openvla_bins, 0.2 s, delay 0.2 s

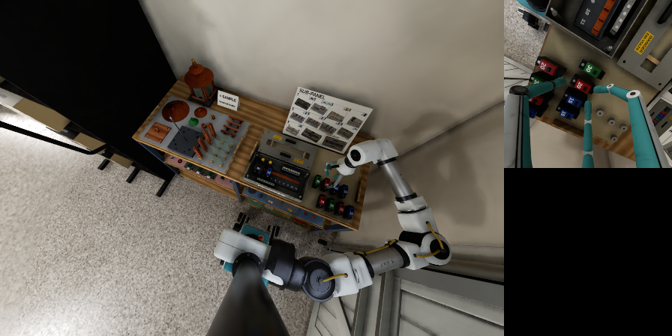R 423 50 901, 1 37 93, 40 -85 34, 52, tips 0 -56 200, 18 10 200, -18 10 200. Base. Camera 990, -1 -37 -93

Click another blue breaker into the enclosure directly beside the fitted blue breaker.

134 134 139 128 128 128 75 128 128 128 128 128 128 128 128 128 128 128 128
